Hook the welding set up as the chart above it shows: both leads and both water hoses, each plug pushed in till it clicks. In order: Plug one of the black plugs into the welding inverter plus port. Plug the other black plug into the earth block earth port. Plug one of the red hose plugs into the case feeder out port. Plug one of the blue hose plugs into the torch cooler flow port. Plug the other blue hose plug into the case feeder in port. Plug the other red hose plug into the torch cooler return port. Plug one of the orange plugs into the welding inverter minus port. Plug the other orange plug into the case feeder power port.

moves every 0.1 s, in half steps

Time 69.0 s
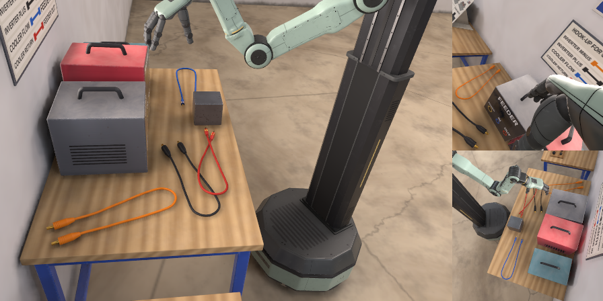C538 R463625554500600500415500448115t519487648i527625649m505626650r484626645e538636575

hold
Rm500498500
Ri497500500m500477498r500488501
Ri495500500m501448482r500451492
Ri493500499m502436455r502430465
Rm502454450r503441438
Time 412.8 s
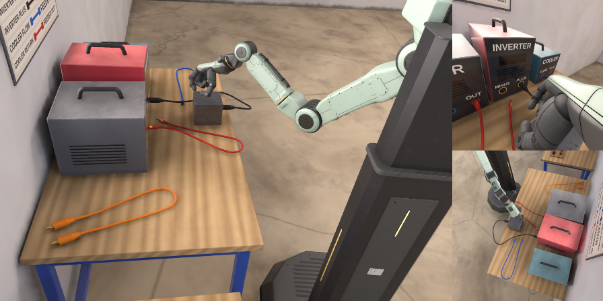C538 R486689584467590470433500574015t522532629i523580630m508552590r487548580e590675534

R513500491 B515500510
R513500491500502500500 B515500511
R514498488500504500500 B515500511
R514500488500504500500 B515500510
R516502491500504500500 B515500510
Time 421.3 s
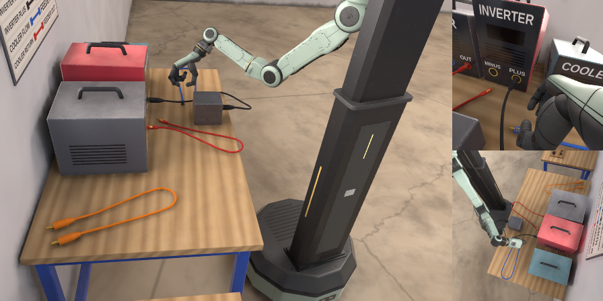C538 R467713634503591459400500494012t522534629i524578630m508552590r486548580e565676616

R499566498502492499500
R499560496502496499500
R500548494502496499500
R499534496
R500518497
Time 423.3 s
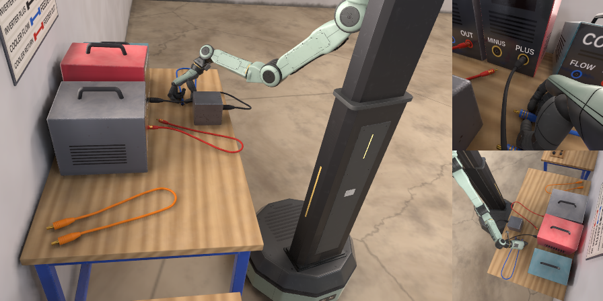C538 R467732632506591460401501489012t522534629i524578630m508552590r486548580e564676616

R500504500
hold
R500502500
hold
R500504500
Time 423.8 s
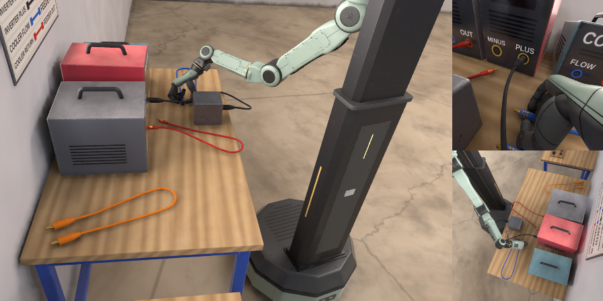C538 R467732632505591460401501489011t522534629i524578630m508552589r486548580e564676616

hold
R500500500
Rm500501500
hold
hold
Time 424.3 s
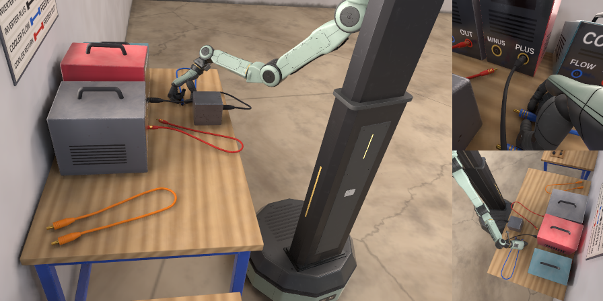C538 R467732633506591460401501489012t523534629i524578630m508553589r486548580e564676616

hold
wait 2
Rt499501500
R500502500499498498500t500502500i500498500
Rt500505500i500495500
R500502500500500500500
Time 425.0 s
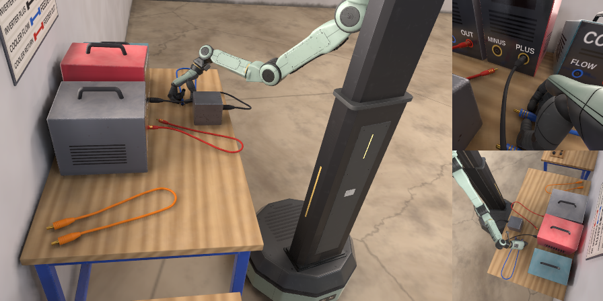C538 R467732632506591459401502488009t522536629i524576630m508553589r486548580e564675617

Ri501495500
Ri501495500
Rt500501500i501495500
Rt500498500i499500500
Rt500500499i500499499m500499499r500500499
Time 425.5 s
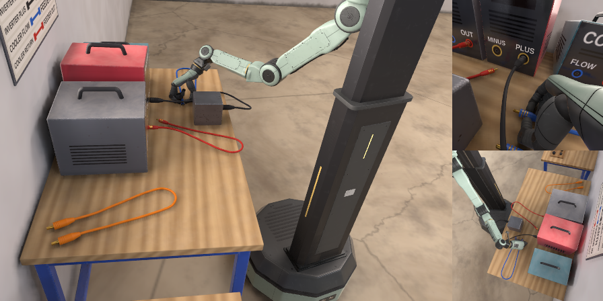C538 R467732633506591460401501488004t523539629i524571631m508553589r486548580e564675616

Rt500502498i500498498m500500496r500500496
hold
R500494500t500504499i500496499m500500496r500500496
R498484501m500500496r500500497
R498480501t500503500m500500496r500500497
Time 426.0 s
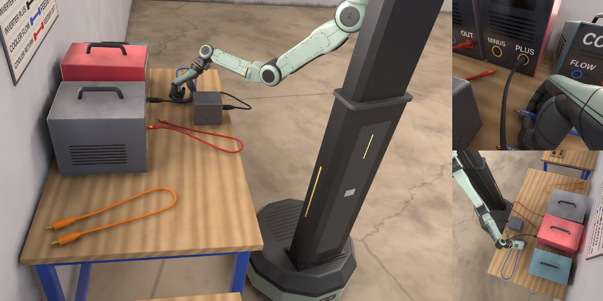C538 R466731633506591460401502488003t522539628i524570630m508553584r486549574e564675616

R499482498t500501500i500498499m500500496r500501497
R499490498
Rm500500499r500501499
Rm500500501r500500501
hold
hold
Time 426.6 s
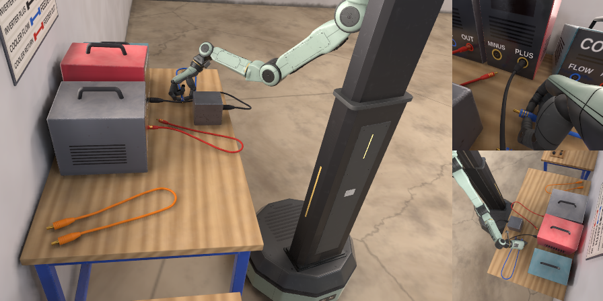C538 R466729632506591460401502488003t522539628i524570630m508553581r486549572e564675616

R497496500500506500500t501503499m500500501
R493494501498514501500i501497499m500500499r500501499
R489494502498520501500t501504499m500500498r500501498
R486492502498524501500i501496499m500501497r500501497
R484490503498526501500t500504499m500501497
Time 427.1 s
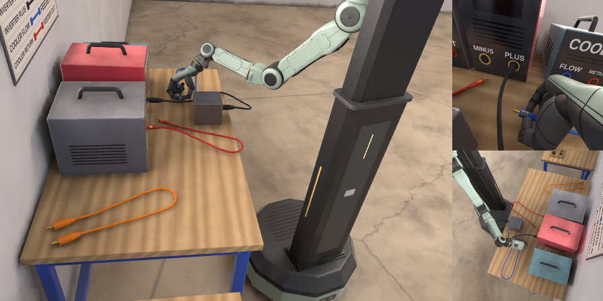C538 R463727633499591458400501505003t523539628i525570631m508553579r486551570e566678614

R484490503498528501500t500505499i500495498r500501498
R485490505497528503500t501506498i501495497m500500498r500501498
R485494505497528503500t501504498
R485494505498526501500i501496498
R485494505498526501500
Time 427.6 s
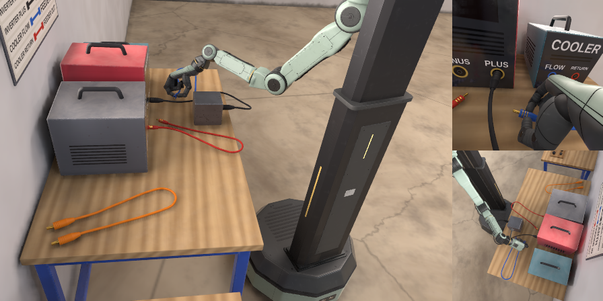C538 R458725634486590458405500531003t522540628i525569631m508554576r486552568e569681610

R485496505498528501500t501504499
R485494505498528501500
R485494505498528501500
R485498507498528501500
R485498507498526501500
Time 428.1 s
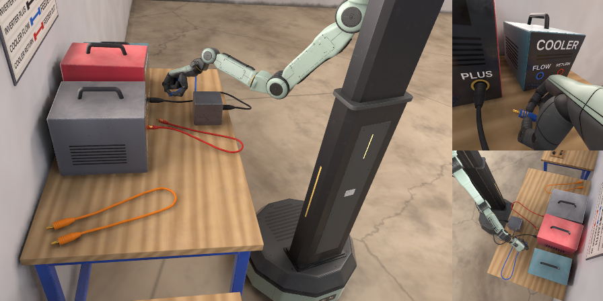C538 R453724636474588461417500556003t522540629i525569631m508554576r486552568e571684605

R487496509498526501500
R488496510498528501500
R488498510500528503500
R488498510501528502500
R490496513500528500500
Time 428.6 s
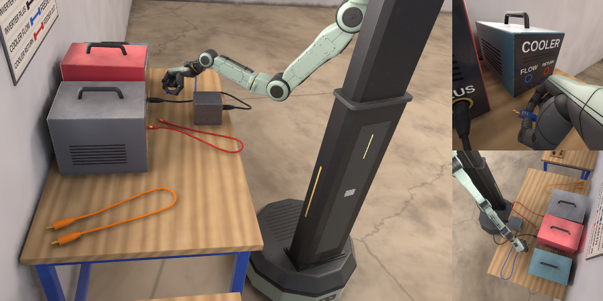C538 R449723639464588468435500576003t522540629i525569631m508554576r486552568e571684602

R489496515498528501500
R489496518500526500500
R489496518500526500500
R487496519501528502500
R487498519501528502500
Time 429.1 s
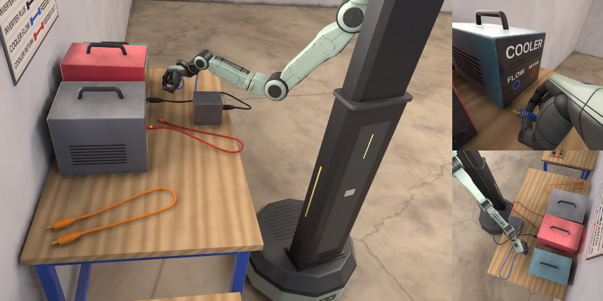C538 R446722645455587479457500590003t522540629i525569631m508554576r486552568e568683600

R486496520500528500500
R486498523500528500500
R481496527501528502500
R480498525500526500500
R478498524500522500500t502505498i501495497
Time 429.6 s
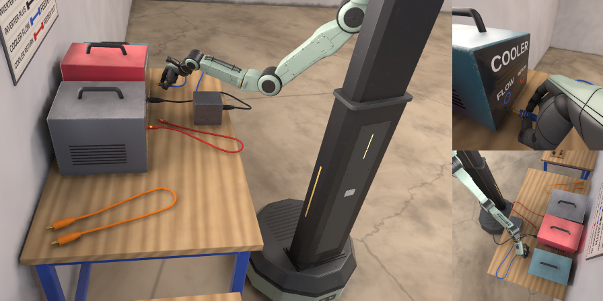C538 R440721652451586490481501598003t522540629i525569631m508554576r486552568e560678601

R481500521502516499500t502506498i501494497
R486498515502512499500
Rt502507497i501493496
Ri501494497m500500499
Rt501504499i500496498r500500499
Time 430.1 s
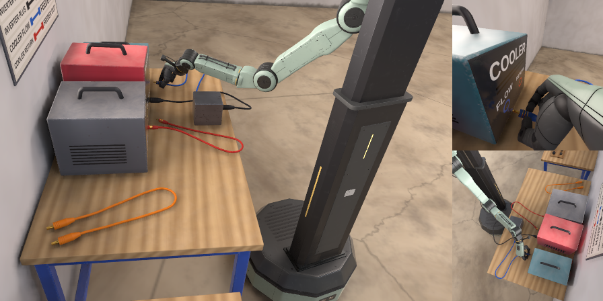C538 R438721655451587494488500599002t523540628i525569630m508554576r486552568e555674601

hold
R498500501500502500500m500500501r500500501
R497500503r500500501
R494498502500502500500
R491498502500504500500
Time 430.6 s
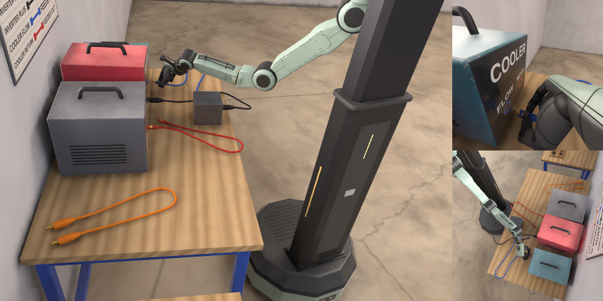C538 R437721655450587495490500599003t522540629i524569631m508554577r486552568e554673602

R490498501500504500500
R490498501500504500500
R493498501
hold
hold
hold
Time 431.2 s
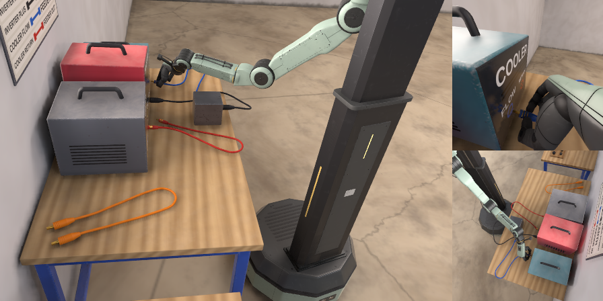C538 R435721656450587496492500600003t522540629i524569631m508554577r486552568e551671602

R500500500
R497500500
R497498500
R497498497
R497498497
R497498500
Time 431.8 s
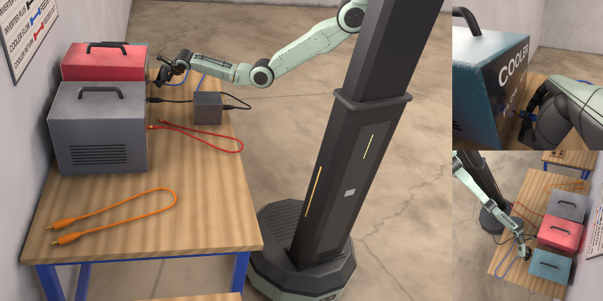C538 R434721655450587496492500600003t522540629i524569631m508554577r486552568e551670602

hold
R497500500
R497500500
R497500500t503504498
Rt502504498
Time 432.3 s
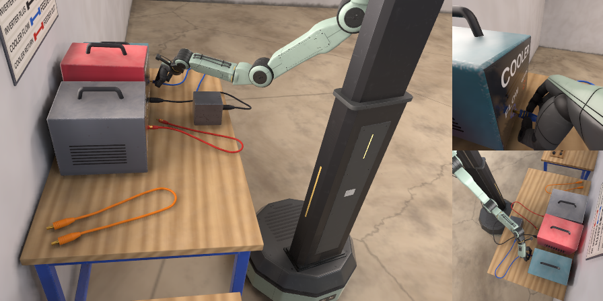C538 R433721655450587496492500600003t522540629i524569631m508554577r486552568e550669602

R497500500
hold
hold
R499498498
Rt501504499
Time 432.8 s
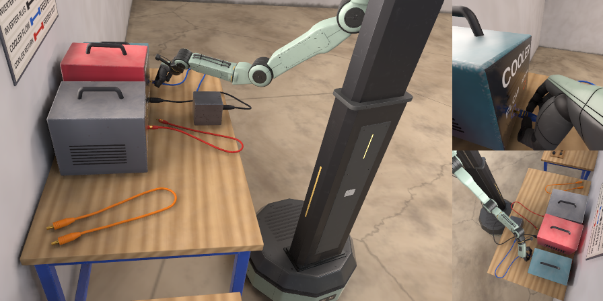C538 R433721655450587496492500600003t523540628i524569631m508554577r486552568e549669602

hold
R500500500t502506498i501494497
Rm500500499
Rr500500499
hold
hold
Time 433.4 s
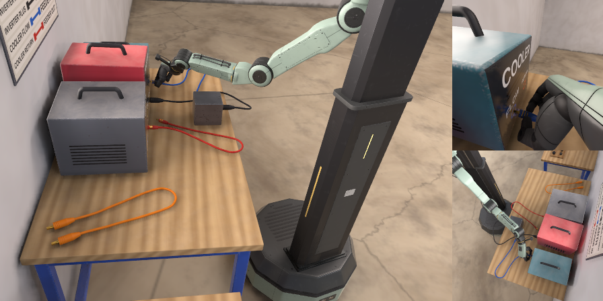C538 R433721655450587496492500600002t523540628i524569631m508554576r486552567e550669602

hold
R499498498t501503499i500496498
R499496498i501496498
R497494497500498500500t501504499i501495498
R497494497t501505498i501494497
R499492496500498500500t502506498i501493497
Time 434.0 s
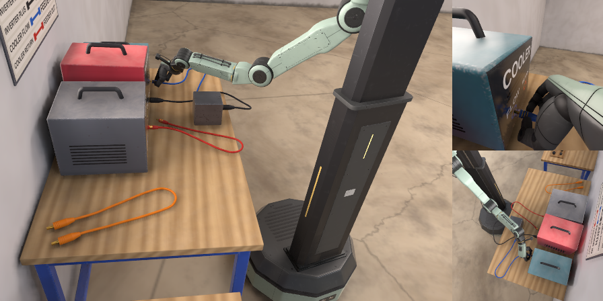C538 R433720655450587495491500600002t523540629i524570631m508554576r486552567e550669602

R498492494500496500500t502507497i502492496
R498494494t502508497
R497494497500498500500i502491495
hold
hold
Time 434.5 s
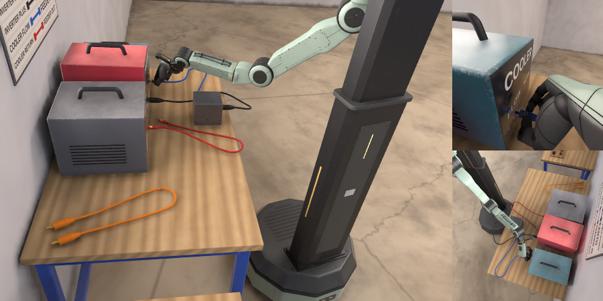C538 R433719655450587494489500599001t524541629i525569631m508554576r486552567e550669602

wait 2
R497498497t500510495i502488494
R495498497t500513493i502486492
R492498497t501514493i503485492
R492498497i503485492
hold
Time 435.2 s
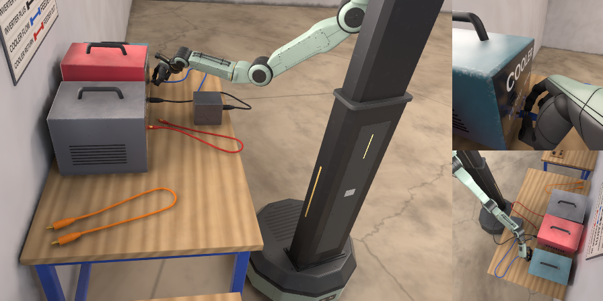C538 R432719655450587494489500599001t523542628i529570631m508554576r486552567e549668602

R493498495
Rt503512494
R494498500t502509495i502488493
R492500499t503511495i503486493
Rt503513494i503485492
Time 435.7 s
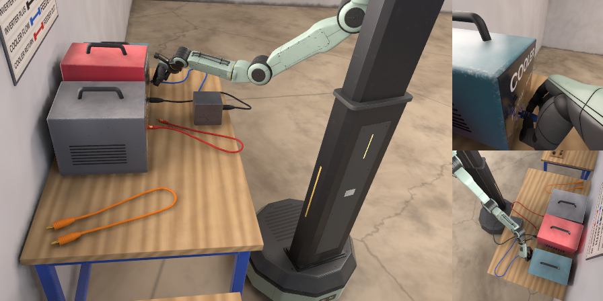C538 R431719655451587494489501599001t521542628i524569631m508554576r486552567e548667602

R492498497
R490498498i502485491
hold
hold
R490498498t504518491i504481488
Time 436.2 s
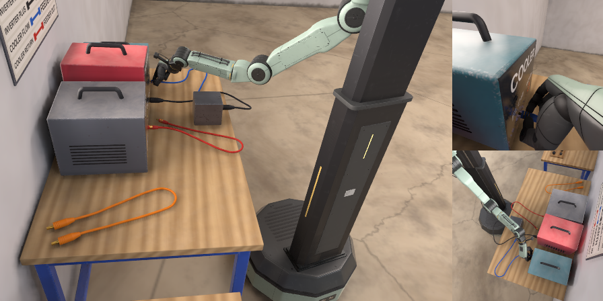C538 R431719655450587494489501599001t520542628i524569631m508554576r486552567e548667602

R486498496t504519490i504480487
R485496497t505519490
R485496497i504480487
R483496496
hold
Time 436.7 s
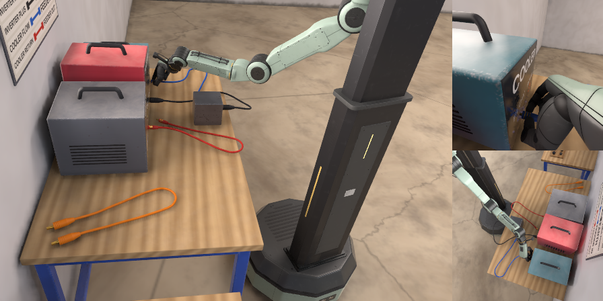C538 R430719655451587494489501599000t518542628i524569631m508554576r486552567e547666603

R483498496
hold
R483498496
R482498494
hold
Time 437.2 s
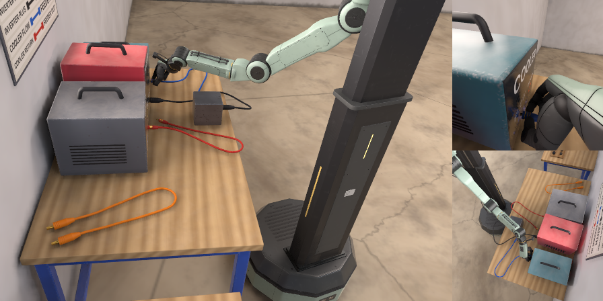C538 R429719654451587494489500599000t518542627i524569631m508554576r486552567e546665603

R482498494
R483498496
R486498496
R486498496
R483498496
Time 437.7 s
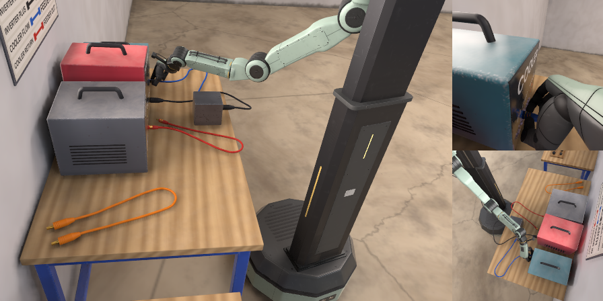C538 R428719654451587494489500599000t518542627i524569631m508554576r486552567e545664603

hold
hold
Rt506517492i504481489
R490498498t506515493i504483490
R496498498t506514493
R502498499t505513494i503484491
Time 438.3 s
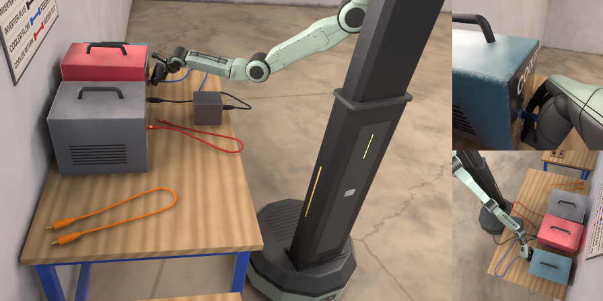C538 R428719654450587494489500599000t518542628i524569631m508554576r486552567e546665602

R507498499i503485491
R510498499
R510498499t503512494
R511500504
R510500505i503485491
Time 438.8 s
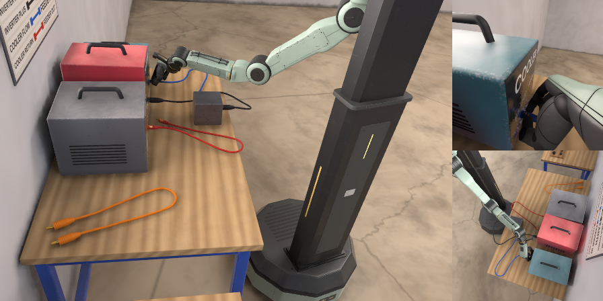C538 R429719654450587494488500599001t522542628i524569632m508554576r486552567e547667602

hold
Ri503486492
R505500503502500499500
hold
hold
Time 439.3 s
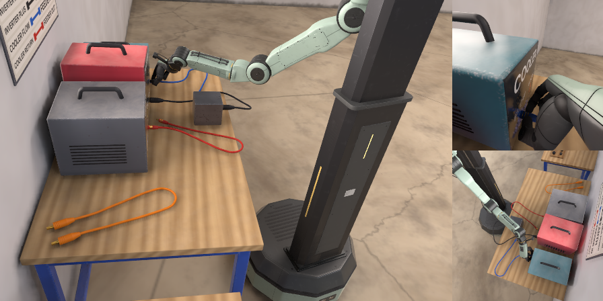C538 R430719654451587494488500599001t522541629i525569632m508554576r486552567e547667602

R501498502
hold
R503498500
hold
R500498500
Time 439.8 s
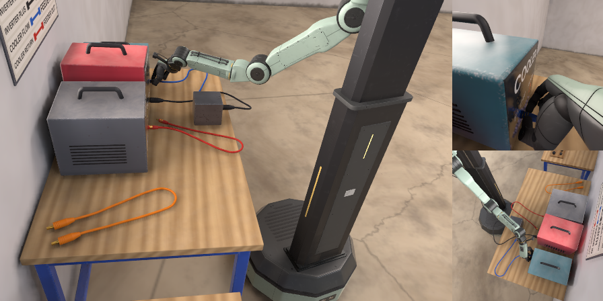C538 R430719654451587494488500599001t522541628i525569632m508554576r486552567e547666602

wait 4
R503500500t501507497i501492496
Rt500501500i500499500
Rt500499500i500501500
hold
R503502500t500499499i500501499
Rt500499500i500501500
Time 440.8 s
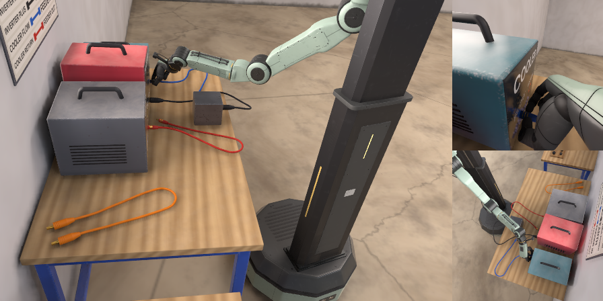C538 R430719654451587494488500599003t522540629i525571632m508554576r486552567e547666602

Rt500495500i500505500
Rt500491501i498510499m500499506r500498505
Rt500489501i498511499m500498509r500499506
Ri498508499m500498509r500499506
Rt500498499i499503499m500500507r500499507
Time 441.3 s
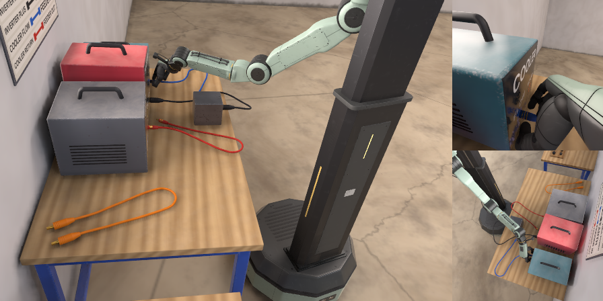C538 R430719654451587494488500599019t522529629i523583631m508552584r486550573e547667602

Rm500501505r500499506
Rr500499505
hold
Rm500500501
R503496500
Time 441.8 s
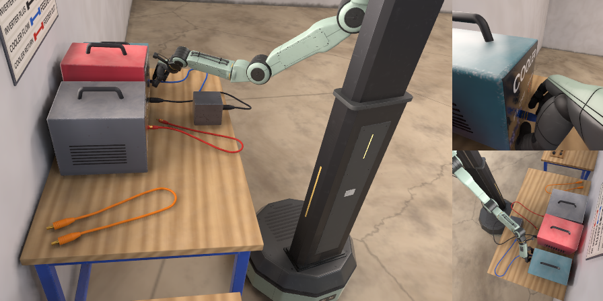C538 R430719654451587494488500599019t522530628i523583630m508552589r486549580e547667602

R506490500
R510480502
R510478502
R506488500
R502498499499500498500
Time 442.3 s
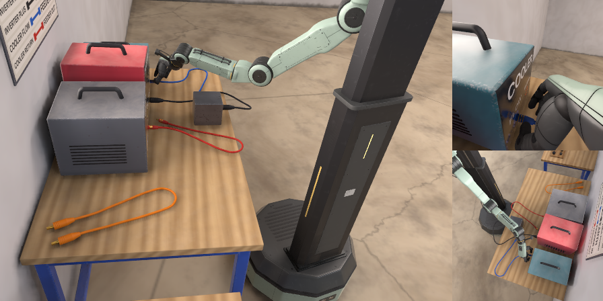C538 R432715655451587495488500599019t522530628i523583630m508552590r486549580e549669602

hold
hold
R513486502500492500500
R528470505502484499500t500502500i500497500m500500498r500500498
R542462509502478496500t500501500i500499500m499500500r500499500
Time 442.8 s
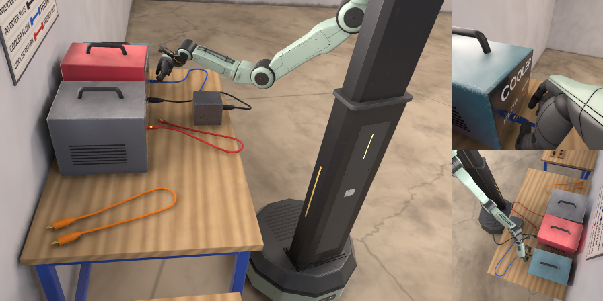C538 R436711655453588491481500598017t522530628i523582630m508552589r486549579e552671603

R549462508502472496500m500500501r500500501
R548476506500468497500t500502500i500498500m500500499r500501500
R545492506500468497500t500500501i500499500m500500501r500501500
R542500506500468497500t501500500
R541502504500468497500t500503499i500498499m500500499r500500499
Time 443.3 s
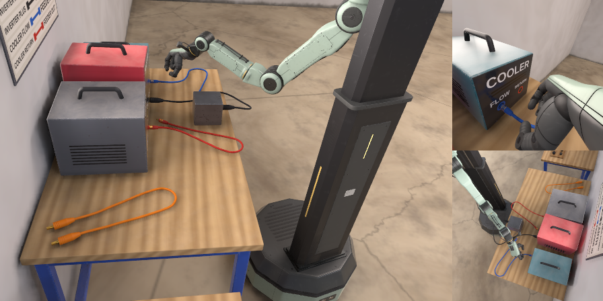C538 R449706656460589479453499588016t522531629i523581630m508552590r486549579e564679606

R535500504502468499500t500500499i500499500m500501500r500499501
R534502503502468499500t500502500i500498500m500500499r500499499
R534502503500468497500t500503499i500496499m500500496r500500496
R535502501500468497500r500500496
R534502503500468497500t500499500i500501500m500500502r500500502
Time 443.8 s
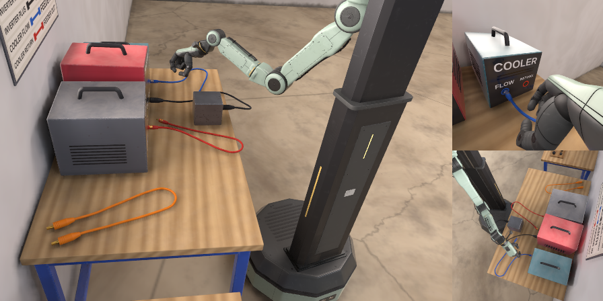C538 R459707656470590470428499569010t522535627i524576629m508552585r486548576e570681610

R534504503500468497500t500498501m500500503
R537506503499468498500
R541510502499468498500t500499501i500501501m500500501
R544514502500468500500m500500501
R544518502499468498500
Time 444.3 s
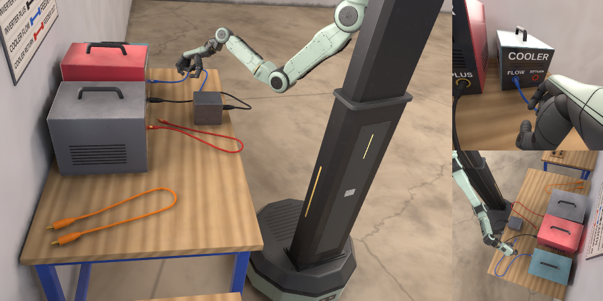C538 R471710656481591463410499544014t522533629i523580631m508552589r486548580e575682615

R542524503500468497500
R539530503502468499500
R533536501500468497500
R524538500499470498500
R517544498499478498500
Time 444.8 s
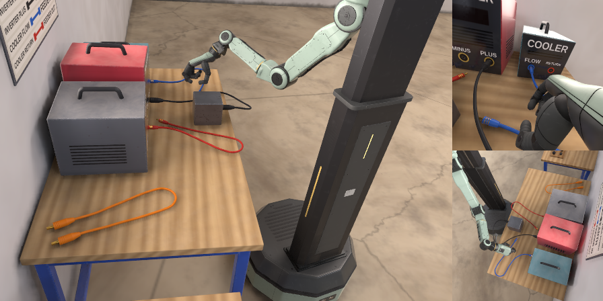C538 R480719656494591460401500515014t522533629i523580631m508552589r486548580e576680620

R511552498500486497500
R507546499502492499500
R504534499500496500500
R503518500500498500500
hold
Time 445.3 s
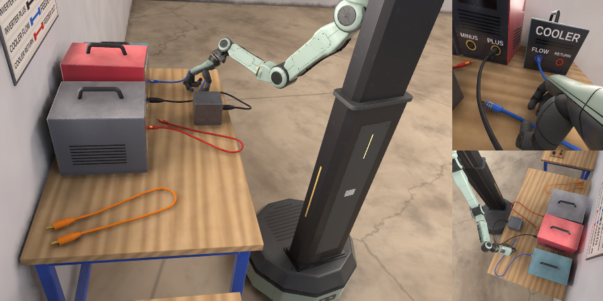C538 R482729656497591459400501509014t522533629i523580631m508552589r486548580e576680621

R500500500
hold
hold
R500502494
R501506486499502498500
